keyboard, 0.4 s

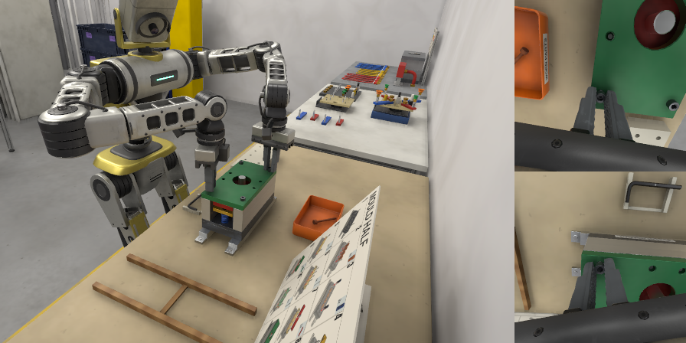R -92 440 732, 0 100 -1, 11 1 99, 12. L 66 440 853, 0 100 0, -88 0 48, 12. Base. Camera 1436, 3 47 88, 100 -6 0

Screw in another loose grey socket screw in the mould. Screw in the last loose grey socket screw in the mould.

R> q3 x12 L> q3 x12
